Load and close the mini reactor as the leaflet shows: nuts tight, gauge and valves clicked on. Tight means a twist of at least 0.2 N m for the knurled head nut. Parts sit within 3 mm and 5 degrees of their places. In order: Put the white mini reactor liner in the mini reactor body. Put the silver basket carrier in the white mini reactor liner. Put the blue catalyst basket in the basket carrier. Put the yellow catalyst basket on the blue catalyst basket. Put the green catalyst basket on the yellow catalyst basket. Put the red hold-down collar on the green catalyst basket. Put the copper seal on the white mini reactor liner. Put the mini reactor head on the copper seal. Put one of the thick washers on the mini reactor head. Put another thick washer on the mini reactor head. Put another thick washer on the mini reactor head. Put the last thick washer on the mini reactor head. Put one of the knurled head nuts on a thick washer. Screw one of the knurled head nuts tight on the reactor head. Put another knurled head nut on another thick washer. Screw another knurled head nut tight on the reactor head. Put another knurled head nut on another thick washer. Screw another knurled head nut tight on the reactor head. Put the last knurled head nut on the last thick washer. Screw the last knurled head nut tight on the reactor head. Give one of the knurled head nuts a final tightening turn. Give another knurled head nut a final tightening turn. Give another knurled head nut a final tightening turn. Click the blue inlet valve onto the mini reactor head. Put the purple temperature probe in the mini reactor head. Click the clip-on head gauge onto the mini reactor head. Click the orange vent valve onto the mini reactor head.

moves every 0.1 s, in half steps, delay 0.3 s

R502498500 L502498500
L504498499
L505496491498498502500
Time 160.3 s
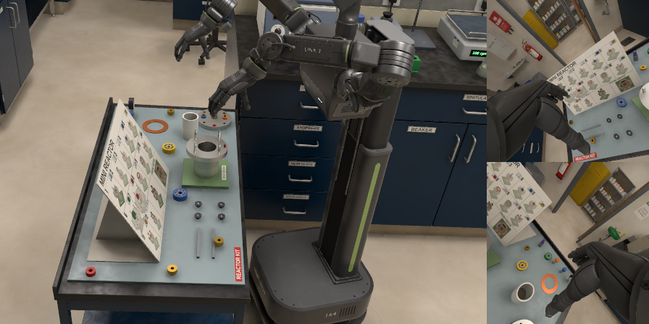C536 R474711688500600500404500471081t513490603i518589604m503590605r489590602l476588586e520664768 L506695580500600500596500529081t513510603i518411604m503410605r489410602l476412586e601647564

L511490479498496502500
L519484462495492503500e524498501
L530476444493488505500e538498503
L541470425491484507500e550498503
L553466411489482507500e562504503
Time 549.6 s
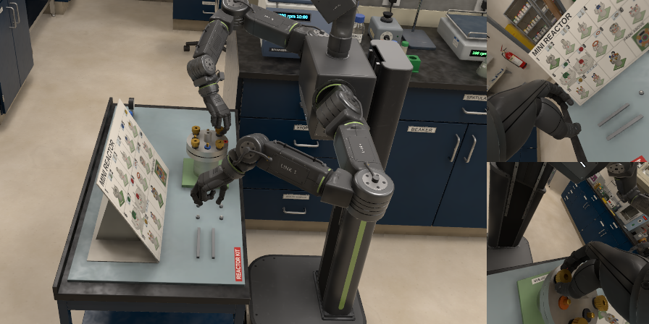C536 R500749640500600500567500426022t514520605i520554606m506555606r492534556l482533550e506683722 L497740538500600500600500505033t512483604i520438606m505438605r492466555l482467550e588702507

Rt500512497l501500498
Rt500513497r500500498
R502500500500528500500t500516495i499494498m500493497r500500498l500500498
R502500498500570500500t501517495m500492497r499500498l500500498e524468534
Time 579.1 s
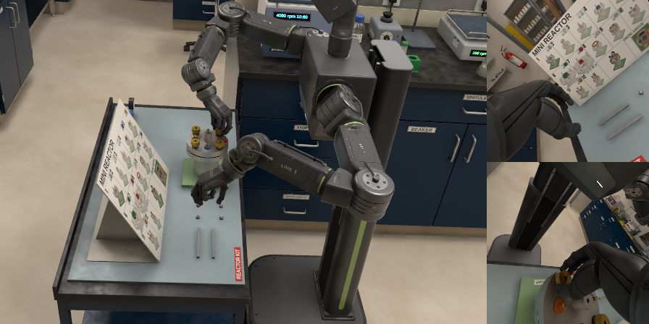C536 R501749640500600500585500447021t513518605i520550606m505553606r491534555l482533550e503687717 L497740538500600500600500505033t512483604i520438606m505438605r492466555l482467550e588702507

R498500500500632500500m500490496l501500498e544446568
R498498500498634500500r500500498l501500498
R500498500496614500500r500500498
R500498502496588500500r500500498l500500498e525400489
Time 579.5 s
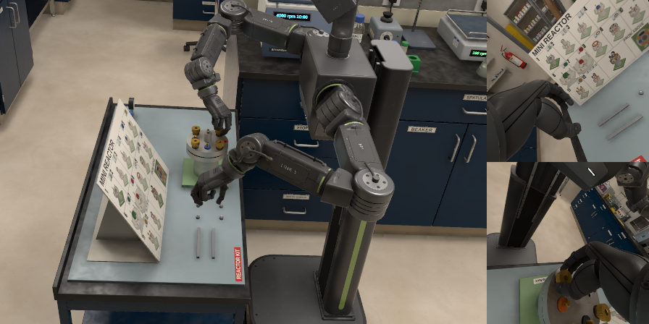C536 R500750640499600501569501428018t514521604i520550605m505552605r491534553l482533548e505685722 L497740538500600500600500505033t512483604i520438606m505438605r492466555l482467550e588702507

R500498502496570500500e519384456
R502498504498562500500r500500498l500500498e517384438
R506500503500566498500
R506502503500586498500
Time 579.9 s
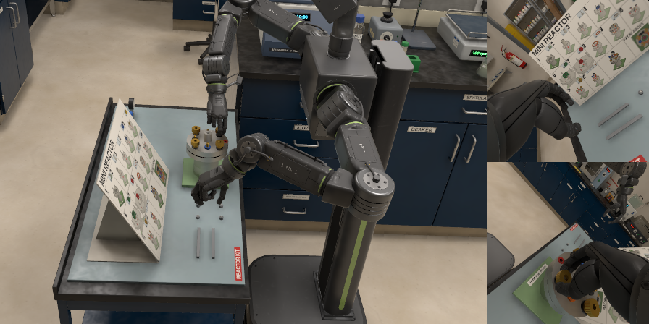C536 R500750639499600501510501401018t514520604i520550605m506552605r492534551l483533546e511673727 L497740538500600500600500505033t512483604i520438606m505438605r492466555l482467550e588702507

R502500504498614500500m499489495r500501498l500501499
R497496506496638504500t506517496e469604513
R494496505495650507500e455570459
R496496504497654506500e447516399
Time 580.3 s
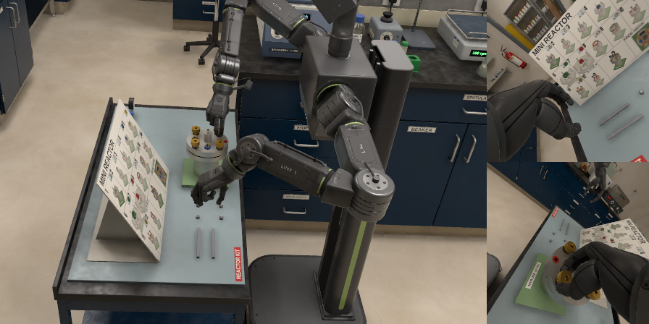C536 R501750639501600502474503403018t510521604i519549605m506553606r492534549l482533544e513663723 L497740538500600500600500505033t512483604i520438606m505438605r492466555l482467550e588702507

R500496504496642504500t503510497i499493497m499490496r500501500l500501500e455468364
R500496504498602504500t500503499i500498499m500497499r500501500l500501500e473448380
Rt499500500i500501500m500501500r500499500l500499500
R503498506502524504500t499499500m500502500r500499500l500499500e497472458
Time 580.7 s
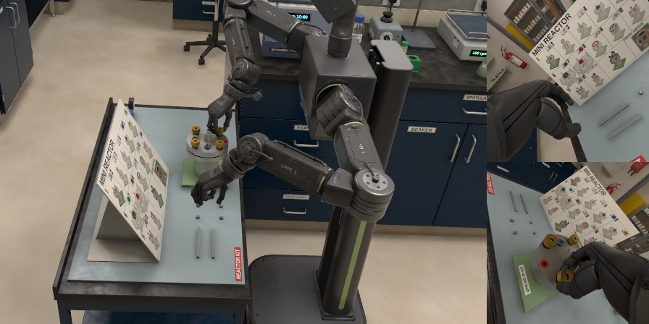C536 R500750639502600501414502449018t513523604i520551605m506554606r492535548l482534543e507675720 L497740538500600500600500505033t512483604i520438606m505438605r492466555l482467550e588702507

R503498506t500499500i499502500m500502500
Rt500498500i499502500m500502500
Rt500494500i499508500m500506499r500500501l501500501
R502500502500500500500t501496500i499509499m499505499r500500503l501499502
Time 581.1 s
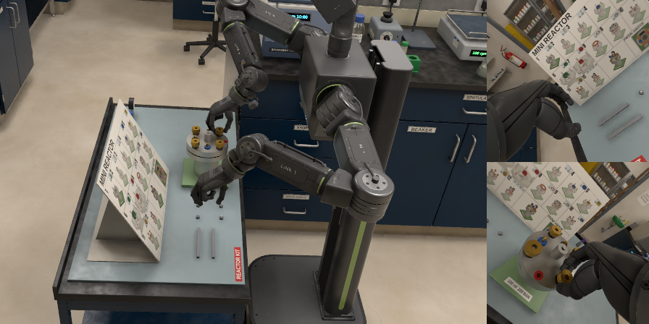C536 R500750639500600500401500490021t511521604i521553606m506557606r492534548l482534543e503669706 L497740538500600500600500505033t512483604i520438606m505438605r492466555l482467550e588702507

Rt501498500i500507499m499503499l500499504
Ri500502500m499500500r500499505
Rm499500500l500500502
R502500502500474500500r500500504l501500501e510486517
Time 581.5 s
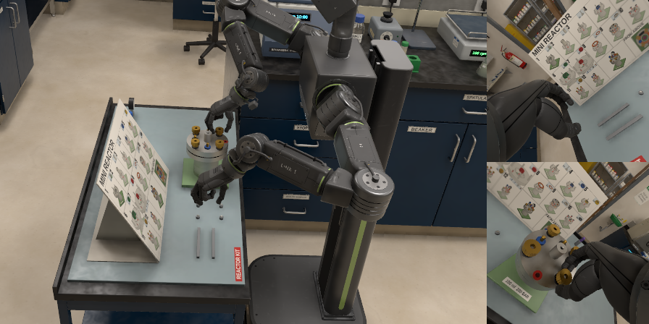C536 R500750640500600501400500491032t511517604i520560605m506562605r492534549l482533544e504668705 L497740538500600500600500505033t512483604i520438606m505438605r492466555l482467550e588702507

R500500502500432500500r500500502l501500501e524478554
R502500502500394500500m501501500l500500501
R502498504500372500500l500500502e544498608
R505498506500366500500e542518608
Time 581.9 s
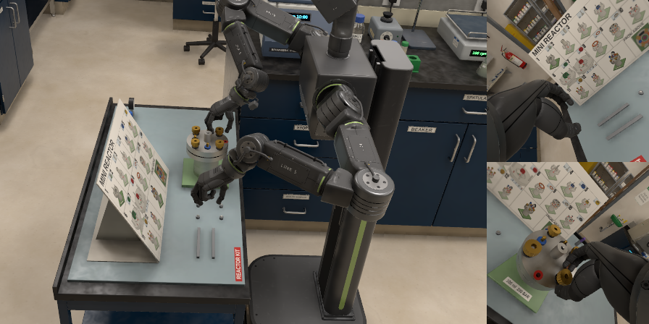C536 R500750640500600501401500489033t512516604i520562605m505562605r492533554l482533547e504668705 L497740538500600500600500505033t512483604i520438606m505438605r492466555l482467550e588702507

R505498506500366500500e535518585
R502496502498378500500t500505500i500495500m500496500e525494542
R502496498496400498500m500499500
R497496494494422501500i500495500m500500501e508444465
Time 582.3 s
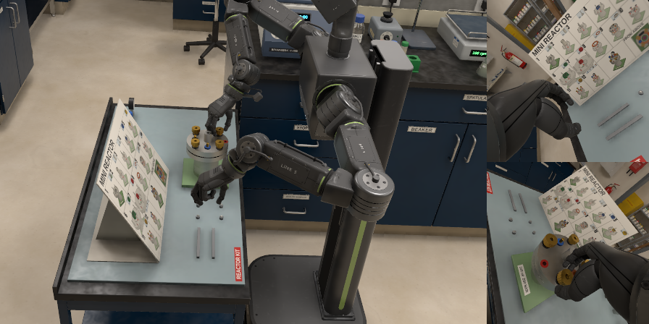C536 R500750640501600502426502433033t512516604i519562605m506562605r492533555l482533549e509666719 L497740538500600500600500505033t512483604i520438606m505438605r492466555l482467550e588702507

R496494496494436503500t500504500i500495500m500501500
R496496498496442502500t500504500i500495500e492560533
R498496502496454500500t500499500i500495500
R502498504498470498500i500494500
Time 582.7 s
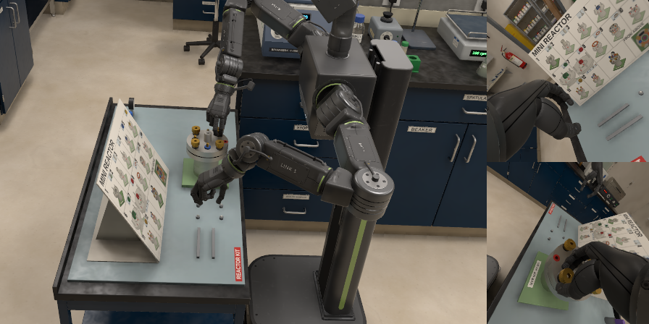C536 R501750640501600502477502403025t512521604i519557605m505560605r492533555l482533550e513662722 L497740538500600500600500505033t512483604i520438606m505438605r492466555l482467550e588702507

Rt500510498i500495499m500496499
Rt501520494i499490496m500491497r500500498l500501498
Rt502526491i498487494m500489496l501500498
Rt502521493i498489496m500494498r500500497l501500498
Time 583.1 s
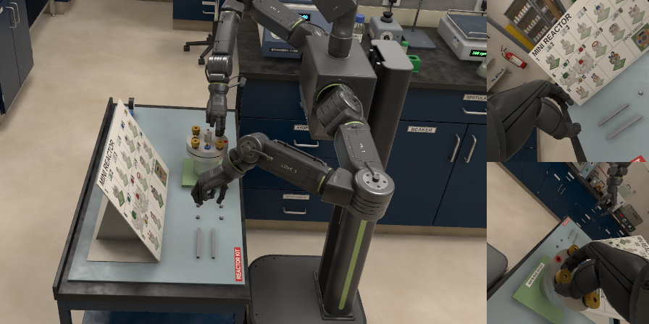C536 R500750640500600500503500400026t513519605i520554606m505561605r492533555l482533550e512670726 L497740538500600500600500505033t512483604i520438606m505438605r492466555l482467550e588702507

Rt503523492i497488496m499494498l501500498
Rt503520494i498490497m499495499r500500498l500500498
Rt504521493i498488496m500494498r500500498l500500498
Rt504524491i498487495m500493497r500500498l500500498
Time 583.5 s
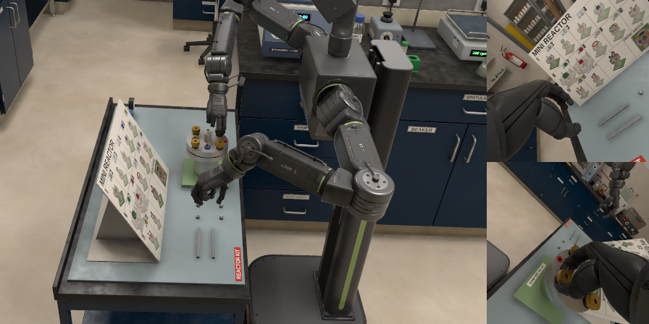C536 R500750640500600500505500400019t512523604i521553605m505555604r492533553l483533548e512671727 L497740538500600500600500505033t512483604i520438606m505438605r492466555l482467550e588702507

Rt504527489i497486494m500492496r500500498
Rt504528488i497485494m500491496r500501498l500501498
R502498500500510502500t505528489
R500498500500530502500e505474491
R502500500500552500500r499501499l500501499e505476493
R502500500500566500500t505526490i496486495m500492497
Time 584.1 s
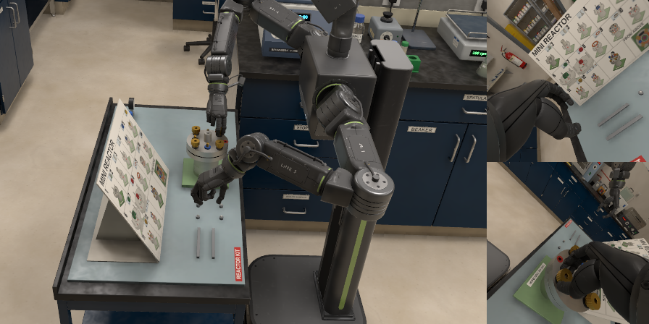C536 R500750640500600500505500400018t512523604i521552605m505555603r492534549l482534544e512671727 L497740538500600500600500505033t512483604i520438606m505438605r492466555l482467550e588702507

R502498500498572500500t505523492i496488496m500493498
R500498500498576500500t506523491r500501499
R498498500496570500500t507526490i497486495m500491497
R498498500496548502500t508527489i497485494m500490496r500501499
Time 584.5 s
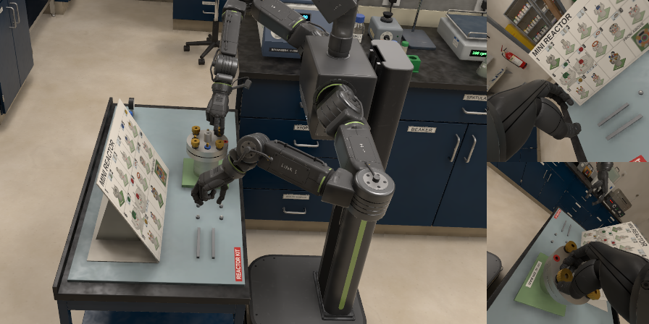C536 R500750640500600501479501402018t511524604i521552605m505555603r491535548l482535543e513668726 L497740538500600500600500505033t512483604i520438606m505438605r492466555l482467550e588702507

R498498500498526502500
Ri496485494m499490496
R500498500
hold
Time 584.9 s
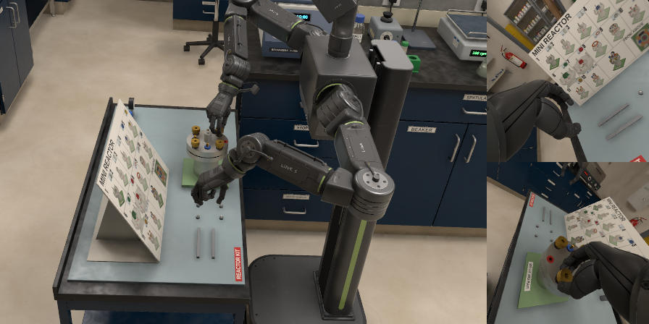C536 R500750640500600500448500415018t511524604i521552605m506556604r492536547l482535543e512676729 L497740538500600500600500505033t512483604i520438606m505438605r492466555l482467550e588702507

Rt509528488
R500498500500502500500t509530486i497484493m500489495
R500498500500520500500t510536481i496480491m500486493
R498498500500542500500t510537480
R498498500500562500500m499485493e479520476
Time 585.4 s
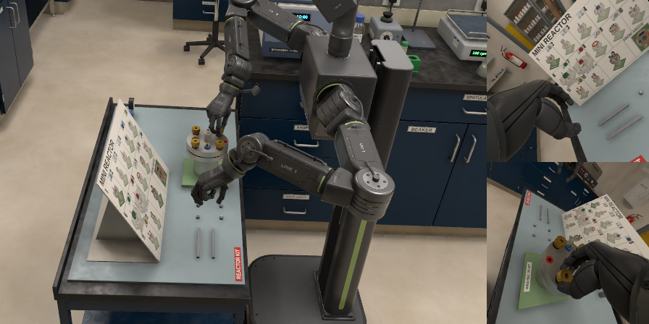C536 R500750640500600500446500416018t511523604i521552605m505555604r492536547l482535543e512677729 L497740538500600500600500505033t512483604i520438606m505438605r492466555l482467550e588702507

R498498500500570500500i495480491
R498496500498556500500
R498496500498536500500
hold
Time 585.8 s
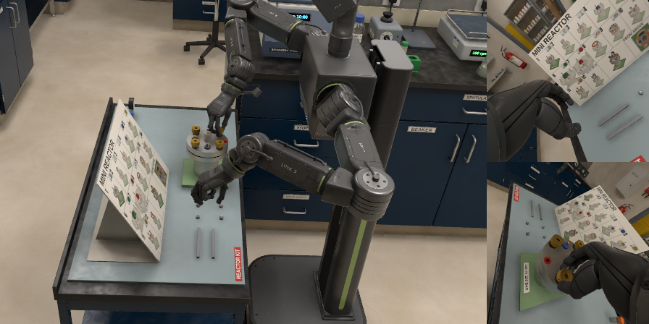C536 R500750640500600500432500426017t511524604i521552605m505555604r492536547l482535543e510679728 L497740538500600500600500505033t512483604i520438606m505438605r492466555l482467550e588702507

Rt512537480i493481491
hold
hold
Rt513538479m501487493
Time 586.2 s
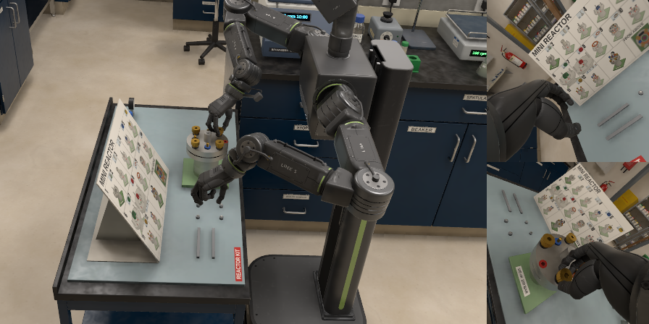C536 R500750640500600499417500445016t510524604i524550605m504554603r492536547l482535543e507681724 L497740538500600500600500505033t512483604i520438606m505438605r492466555l482467550e588702507

R500498500502508502500
R500498500502530500500e485496471
R502498498502552500500e476482442
R502498498500568500500e473464420
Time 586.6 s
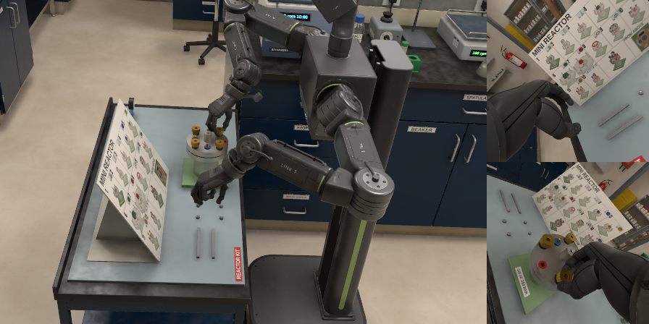C536 R500750640500600499416500446018t511523604i517553605m504553603r492536547l482535543e507681724 L497740538500600500600500505033t512483604i520438606m505438605r492466555l482467550e588702507

R502498500500566500500i500479491e477456420
R500498500500546500500
hold
hold
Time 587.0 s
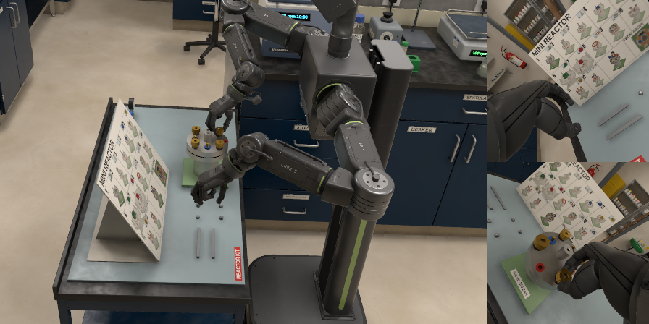C536 R500750640500600500406500465018t510523604i517553605m506554603r492536547l482535543e505679718 L497740538500600500600500505033t512483604i520438606m505438605r492466555l482467550e588702507

Rt517538479m498486493
hold
R500498500502504500500t518538478
R500498500502520500500e497478468
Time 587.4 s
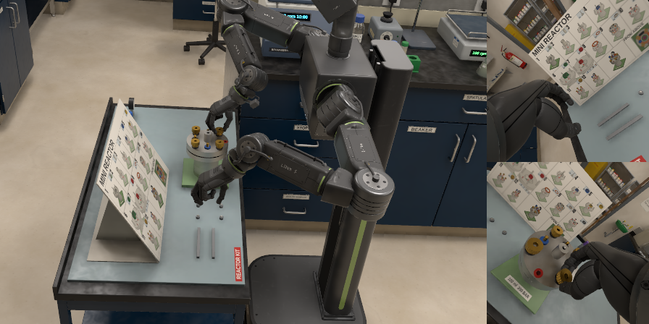C536 R500750640500600499401500483017t507524604i519553605m506554603r492536547l482535543e503675711 L497740538500600500600500505033t512483604i520438606m505438605r492466555l482467550e588702507

R500498500502544500500e497450432
R500498500500562500500e504424403
R500498500502572500500e510420392
R500498502502558500500e513440414
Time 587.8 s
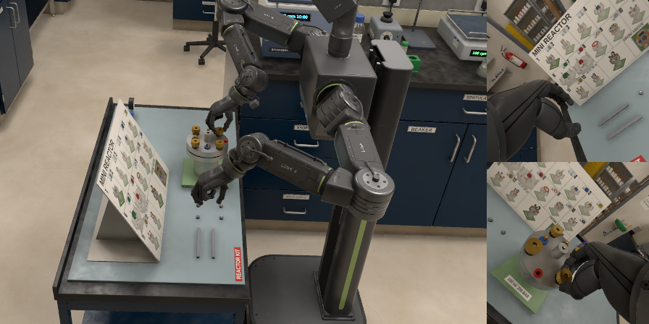C536 R500750640500600500401500486017t508524604i519553605m504554603r492536547l482535543e503675710 L497740538500600500600500505033t512483604i520438606m505438605r492466555l482467550e588702507

R500498502502538500500
hold
hold
Rm500485492
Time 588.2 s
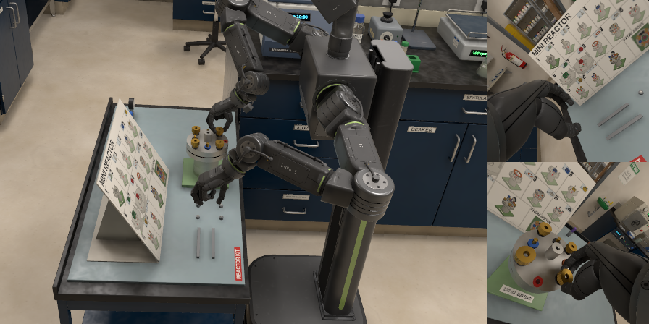C536 R499750640500600500402500518016t503525603i519552605m504555603r492536547l482535543e504664695 L497740538500600500600500505033t512483604i520438606m505438605r492466555l482467550e588702507

hold
Rt516524491i498488495m500491496
Rt503504500i500498500m500498500
Rt500499500i500501500m500501500
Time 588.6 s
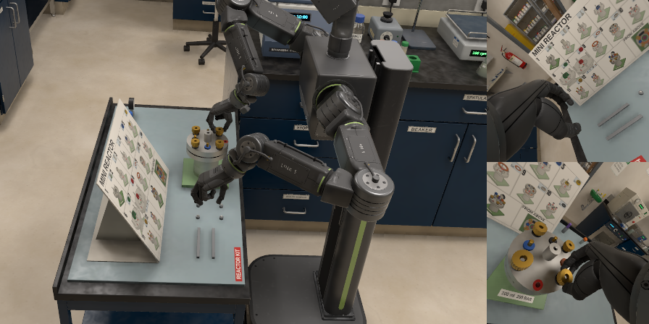C536 R499750640500600500403500525015t502525603i520551605m504554603r492536547l482535543e504662693 L497740538500600500600500505033t512483604i520438606m505438605r492466555l482467550e588702507

Rt501499500i499502500m500501500
Rt501499500i499502500m500502500
Rt501498500i499502500m500502500
Rt505492501i500508500m500508501r500500501l500499501
Rt509492501i500509500r500499503l500499503
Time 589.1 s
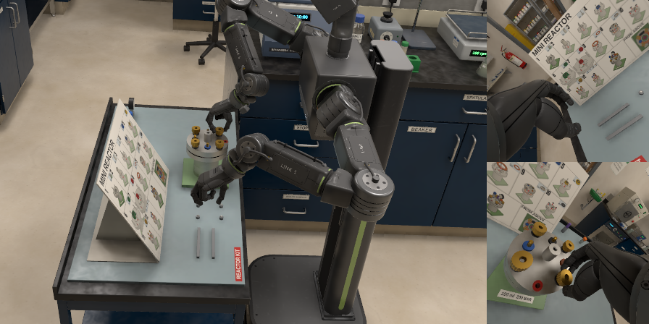C536 R499750640500600500403500526020t501522603i520553605m504556603r492536547l482535543e504662692 L497740538500600500600500505033t512483604i520438606m505438605r492466555l482467550e588702507

Rt509496501m501504501r500497504l500498505
Ri500502500m501500501r500499505
Rt503501501m501498501
Rr500500502l501500501
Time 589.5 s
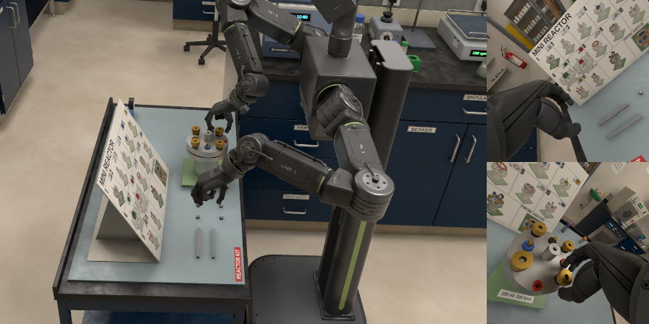C536 R499750640500600500403500526035t508515604i520562605m504564604r492535549l482534545e504662692 L497740538500600500600500505033t512483604i520438606m505438605r492466555l482467550e588702507

Rt501501500r500500502l501500501
Rt501501500l500500501
Rr500500502l500500501
Rl500500501
Rl500500501
hold
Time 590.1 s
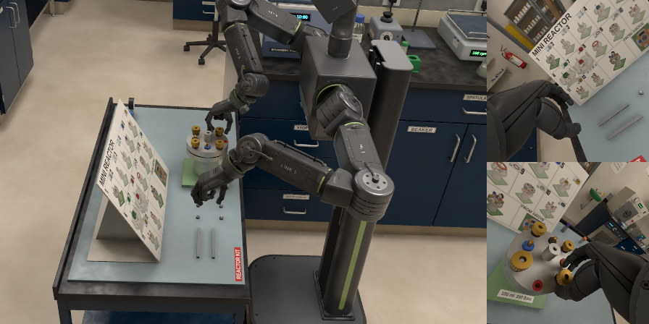C536 R499750640500600500403500526033t512517605i520563605m506562605r492534555l482533549e504662692 L497740538500600500600500505033t512483604i520438606m505438605r492466555l482467550e588702507

hold
R502498502500458500500e516470514
R502498502500416500500
R504498504500382500500
R507498505500370500500e525502622
R506500503500364500500m500502500e524538644
R504500504500364500500e526560650
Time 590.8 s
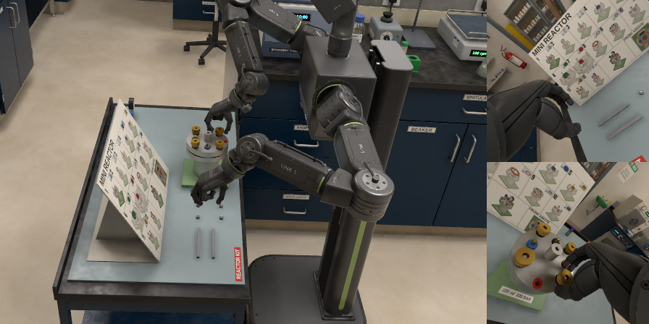C536 R499750639500600500400500509033t512517605i520563605m505562605r492534555l482533550e506659695 L497740538500600500600500505033t512483604i520438606m505438605r492466555l482467550e588702507

R502500504498364500500e530558626
R502498504498370500500t500502500i500498500m500498500e527526578
R502496500494392501500t500505500i500495500m501496501
R502496496494420501500t500505500m501501501
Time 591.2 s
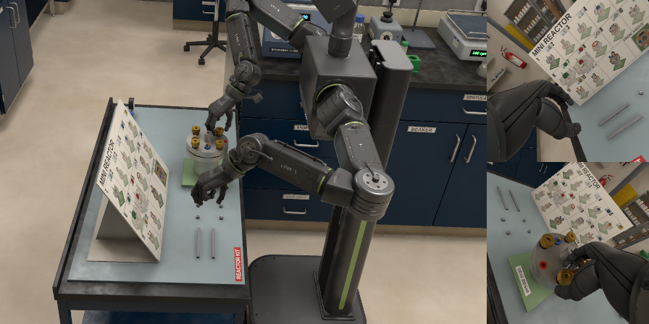C536 R500750640501600502420502440033t512517605i520563605m505562605r492534555l482533550e509662715 L497740538500600500600500505033t512483604i520438606m505438605r492466555l482467550e588702507

R502496496494442501500t500505500i500495500e510428445
R498496498496454502500t500505500i500495500e502478482
R496496500498458504500t500502500i500495500
R496498502498458502500t500500499i500495500e489590562
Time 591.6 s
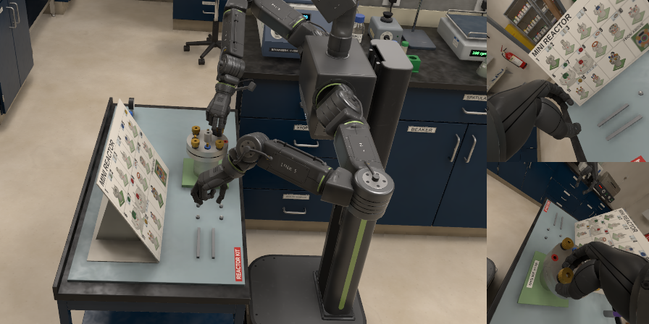C536 R501750640501600501471502404026t513520605i520559605m505560606r492534555l482533550e513662722 L497740538500600500600500505033t512483604i520438606m505438605r492466555l482467550e588702507

R500498504498464500500i500495500
Rt499507498i500498499m500497499
R502498504500488500500t501518495i499492497m499492497r500500498l501501499
Rt502527491i498487495m499487495l501500498
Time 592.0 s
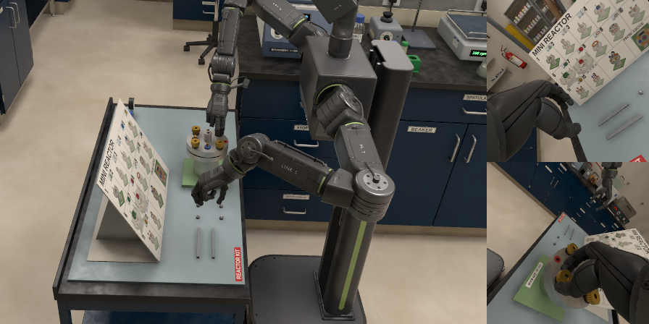C536 R500750640499600500495500400024t514520605i520553606m506560606r492534555l482533550e513663722 L497740538500600500600500505033t512483604i520438606m505438605r492466555l482467550e588702507

Rt501517495i498490497m500494498r500500497l501500498
R502498500t501518494i498489496l501500498
Rt501520493i498488495m500494498r500500498l500500498
Ri498487495r500500498l500500498
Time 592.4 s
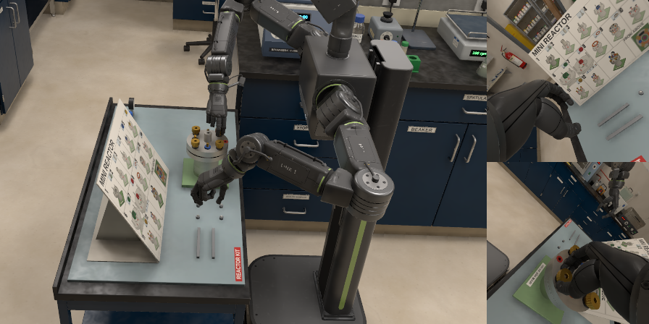C536 R500750640500600500505500400018t514524604i520553606m505555604r492534554l482533549e512670727 L497740538500600500600500505033t512483604i520438606m505438605r492466555l482467550e588702507

Rt501523491i498486495m500492497r500500498l500500498
Rt502526490i497485495m500491497r500500498
Rt502528489i497484494m500490496r500500498l500501498
Rr500501498
R502498500500504500500t503532485i497482492m499489495e501504506
R500500500500524500500t503536482i497479491m499486494l500501499e502490498
R502500500500546500500t504537480m499486493r499501499e506480495
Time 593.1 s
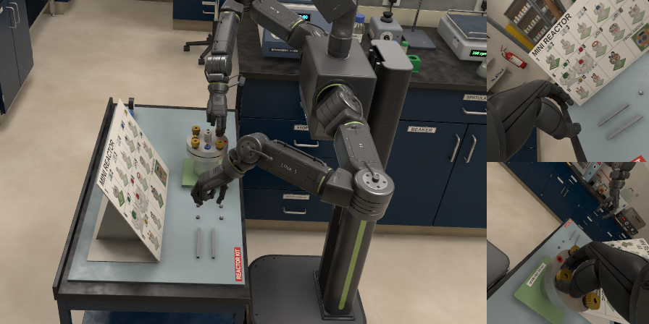C536 R500750640500600500505500400017t514524604i520553605m506555604r492534549l482534544e512670727 L497740538500600500600500505033t512483604i520438606m505438605r492466555l482467550e588702507

R500500500500562500500i498479490e504492504
R498498500500572500500
R496498500498576500500
R496498500496574502500t510536481i496482492m499483492r500501499
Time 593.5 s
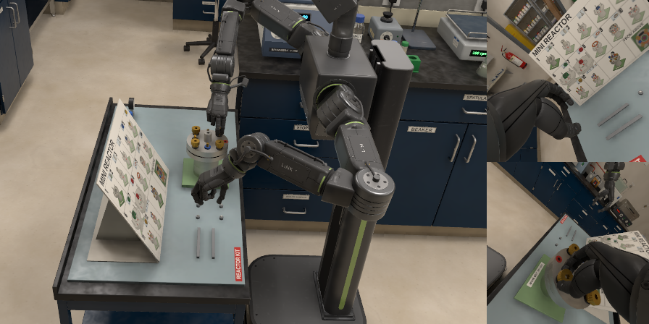C536 R500750640500600501491501400017t511524604i518553605m505555604r492535548l482535543e512669727 L497740538500600500600500505033t512483604i520438606m505438605r492466555l482467550e588702507

R496496500496556502500
hold
Rt513535481i490484492
hold
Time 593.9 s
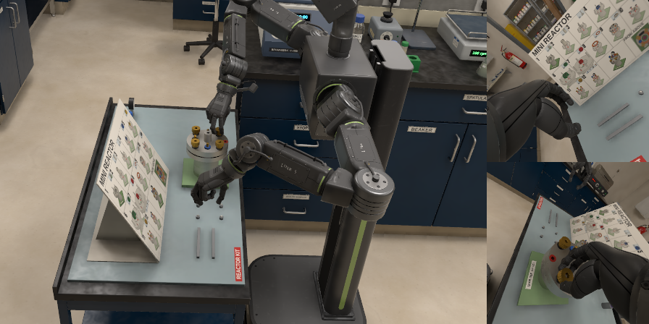C536 R500750640500600501454501411013t507526603i526548604m504555604r491536547l482535543e512674729 L497740538500600500600500505033t512483604i520438606m505438605r492466555l482467550e588702507

R500496498t515535481i490483491
hold
R500496498500512500500t516536480i490481490
R498496498500536502500
R498496498500556502500t518536479e481518476
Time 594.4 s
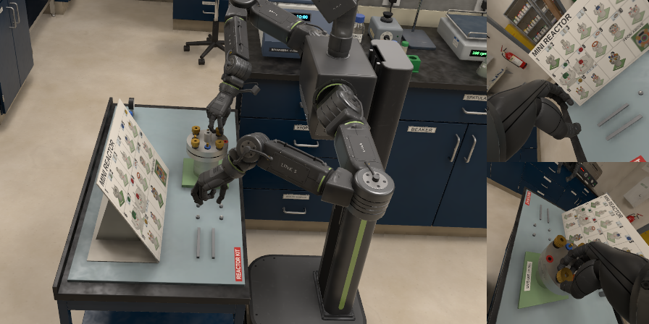C536 R500750640500600500446500416013t507526603i525548604m503555603r491536547l482535543e512677730 L497740538500600500600500505033t512483604i520438606m505438605r492466555l482467550e588702507

R496496500500570502500
R494496501498564502500
Rt522536479m501482491
hold
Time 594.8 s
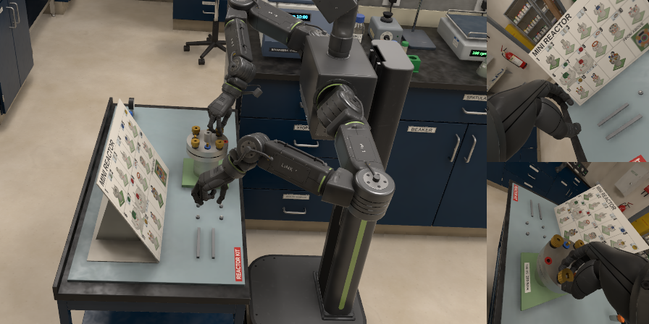C536 R501750640500600500431500427013t504526603i523548604m503556604r491536547l482535543e510679729 L497740538500600500600500505033t512483604i520438606m505438605r492466555l482467550e588702507

R492496505500510500500
hold
hold
Rt519529488i495487493m502485494
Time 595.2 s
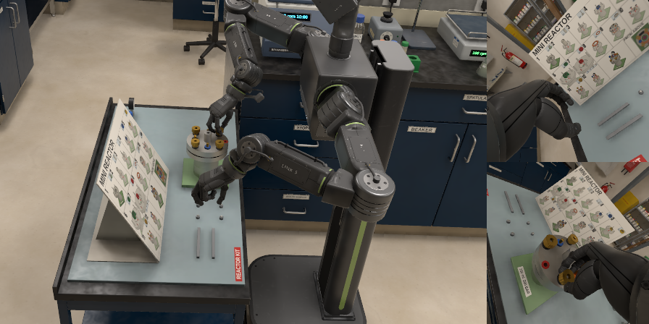C536 R501750639500600499417499443011t500527602i522545603m502556604r491536547l482535543e508682724 L497740538500600500600500505033t512483604i520438606m505438605r492466555l482467550e588702506

Rt508510498i498496498m501495498
Rt500499500i500501500m499500500
Rt501499500m499501500
Rt502498500i500503500m499502500
Rt502498500i500503500m499502500
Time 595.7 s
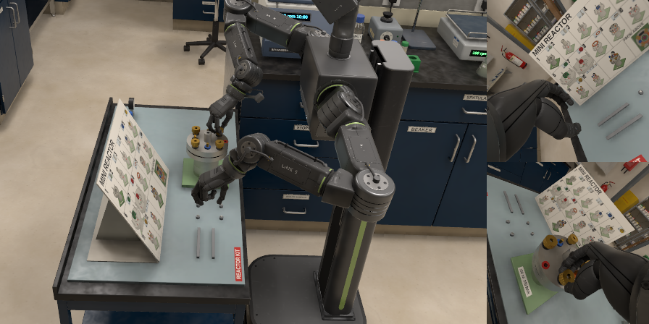C536 R501750639500600499417500444012t499527602i522545603m504557604r491536547l482535543e507682724 L497740538500600500600500505033t512483604i520438606m505438605r492466555l482467550e588702506

Rt504494500i500508500m500506500r500499501l500500501
Rt509491502i499513501m501508501r500498503l501498502
Rt510494502i497514501m502506501r500499505l500498504
Rt508497502i497508501m502502501r500499504l500499503
